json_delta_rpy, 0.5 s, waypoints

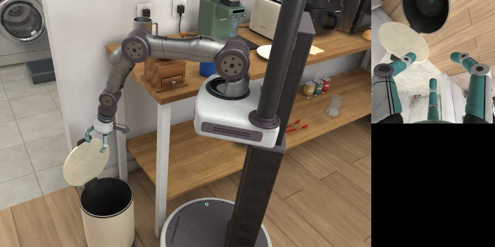R 521 29 706, 27 2 -96, 30 95 10, 63, tips 0 -38 123, 34 19 123, -33 19 123. Camera 27 941 1530, 14 -80 -58, -97 -22 7

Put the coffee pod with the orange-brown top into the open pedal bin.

{"arm": {"position": {"x": 8.4, "y": -106.6, "z": 146.8}, "rotation": {"roll": -0.2, "pitch": 9.3, "yaw": -14.6}, "thumb": {"thumb_x": 0.0, "thumb_y": 0.2, "thumb_z": -0.2}, "index": {"index_x": 0.4, "index_y": 0.2, "index_z": -0.2}, "middle": {"middle_x": -0.2, "middle_y": -0.1, "middle_z": -0.1}}}
